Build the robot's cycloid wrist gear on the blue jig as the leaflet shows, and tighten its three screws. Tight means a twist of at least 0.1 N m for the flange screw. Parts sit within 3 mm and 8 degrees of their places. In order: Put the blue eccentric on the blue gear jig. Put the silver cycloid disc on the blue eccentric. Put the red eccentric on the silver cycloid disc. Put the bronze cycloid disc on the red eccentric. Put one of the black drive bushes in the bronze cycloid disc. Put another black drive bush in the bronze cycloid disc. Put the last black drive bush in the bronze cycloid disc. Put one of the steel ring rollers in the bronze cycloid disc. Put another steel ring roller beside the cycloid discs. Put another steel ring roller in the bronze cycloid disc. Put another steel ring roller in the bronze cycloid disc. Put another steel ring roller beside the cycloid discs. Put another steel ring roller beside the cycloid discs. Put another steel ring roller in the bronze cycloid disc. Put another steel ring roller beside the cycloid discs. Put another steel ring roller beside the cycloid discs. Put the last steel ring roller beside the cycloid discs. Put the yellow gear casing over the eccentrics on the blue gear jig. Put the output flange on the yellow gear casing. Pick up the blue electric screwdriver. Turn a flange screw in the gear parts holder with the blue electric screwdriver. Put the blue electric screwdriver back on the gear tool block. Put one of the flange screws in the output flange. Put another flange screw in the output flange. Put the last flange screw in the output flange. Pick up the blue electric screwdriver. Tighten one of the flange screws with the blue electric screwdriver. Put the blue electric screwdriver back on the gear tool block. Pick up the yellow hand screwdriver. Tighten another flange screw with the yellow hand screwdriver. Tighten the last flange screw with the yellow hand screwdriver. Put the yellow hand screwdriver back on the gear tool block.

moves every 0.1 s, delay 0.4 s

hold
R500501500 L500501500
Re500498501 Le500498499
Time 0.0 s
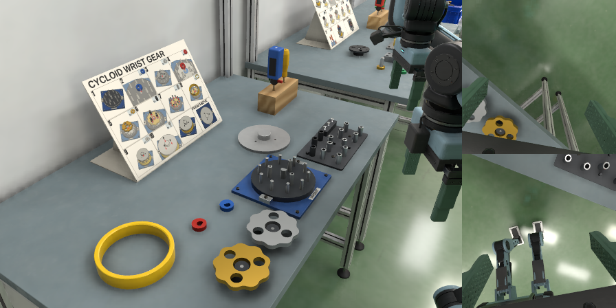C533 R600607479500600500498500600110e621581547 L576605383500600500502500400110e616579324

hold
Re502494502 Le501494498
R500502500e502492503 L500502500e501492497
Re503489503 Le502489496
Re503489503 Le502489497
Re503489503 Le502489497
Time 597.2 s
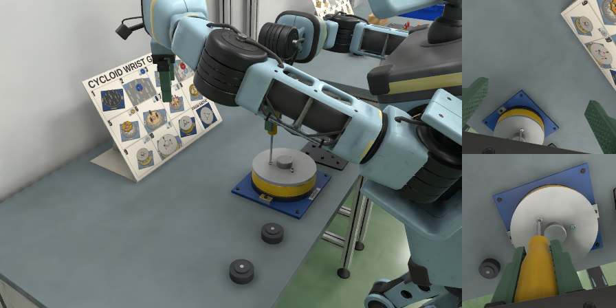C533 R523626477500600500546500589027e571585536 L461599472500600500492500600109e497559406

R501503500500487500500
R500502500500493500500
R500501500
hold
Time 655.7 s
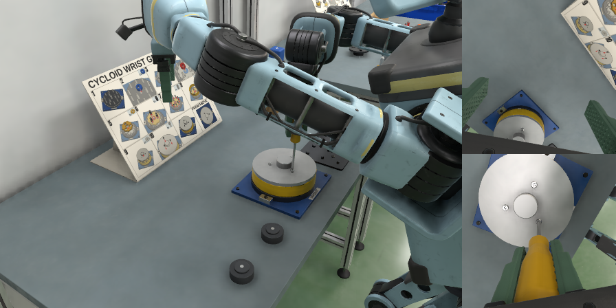C533 R537627468499600501600501492027e572580536 L461599472500600500492500600109e497559406

R500506500500540499500
R499506500500540499500
R501506500500540500500
R500506500500540500500
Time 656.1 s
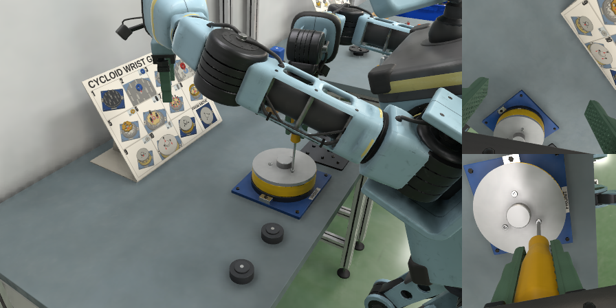C533 R536627469499600500579501438027e572579537 L461599472500600500492500600109e497559406

R501506501499540500500
R500506501499540499500
R500506500500540499500
R500506500500540499500
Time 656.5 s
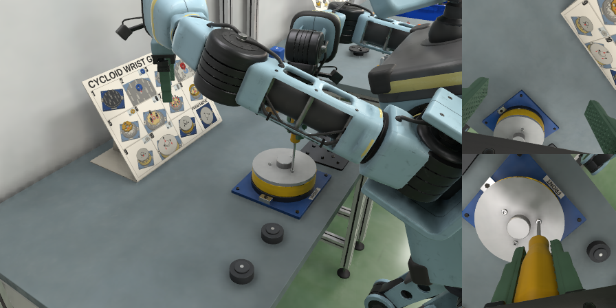C533 R536627469499600501531501405027e572577537 L461599472500600500492500600109e497559406

R501506500500540500500
R501506501499540500500
R500506501499540499500
R500505500500540499500
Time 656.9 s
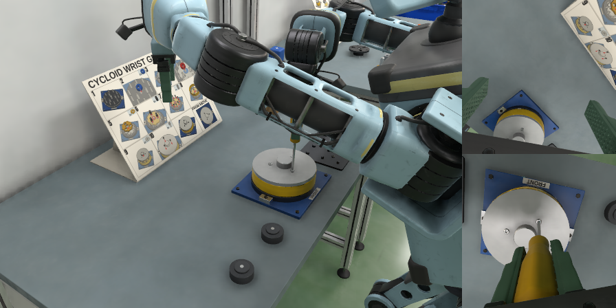C533 R536627469499600501473501404027e572576537 L461599472500600500492500600109e497559406

R500506501500539499500
R501506500500538500500
R501506500500534500500
R501506500500527500500
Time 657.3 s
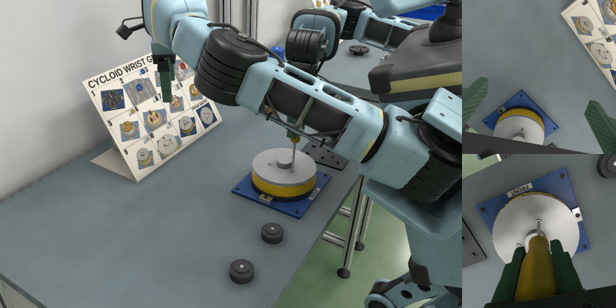C533 R536627469500600500424500435027e573574537 L461599472500600500492500600109e497559406

R500506500500516499500
hold
hold
hold
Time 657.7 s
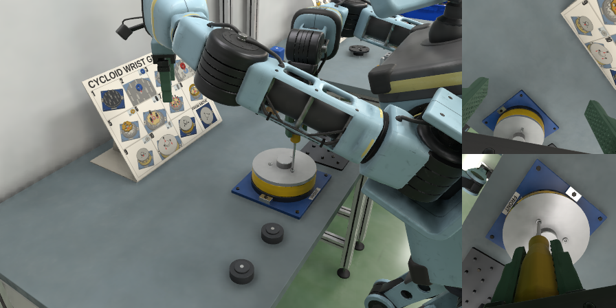C533 R537627469499600501402499479027e573573537 L461599472500600500492500600109e497559406

R500503500
R500500501499499500500
R500497501499495500500
R500496500500490500500
R500497499501484500500
R500499500500477500500
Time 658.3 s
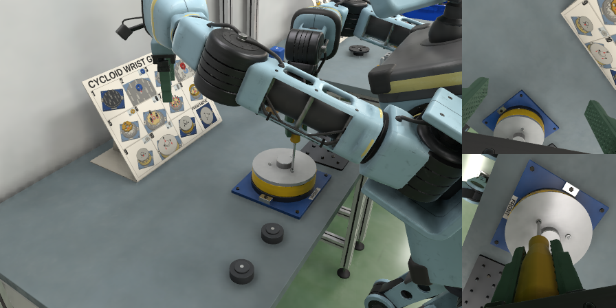C533 R536627469500600501401500483027e573573537 L461599472500600500492500600109e497559406

R500500500500467500500
R500500500500458500500
R500500500500453500500
R500500500500452500500
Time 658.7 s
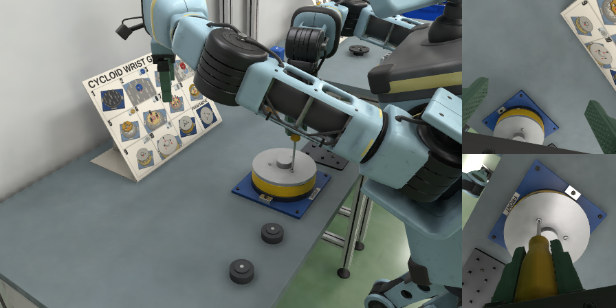C533 R536626469500600501406500465027e573573537 L461599472500600500492500600109e497559406

R499500500500452500500
R500500499501452500500
R501501499501452500500
R500500499500452500500
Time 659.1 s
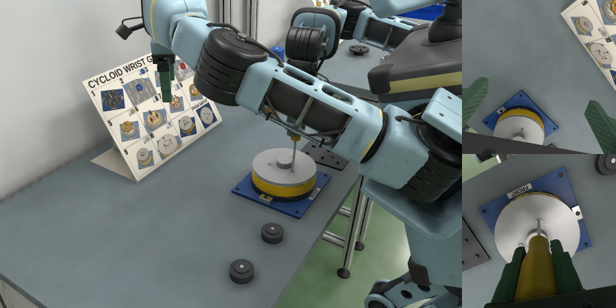C533 R536626469500600500445500416027e573576537 L461599472500600500492500600109e497559406

R499500499500452499500
R499500500500452499500
R501500500500452500500
R501500500500452500500
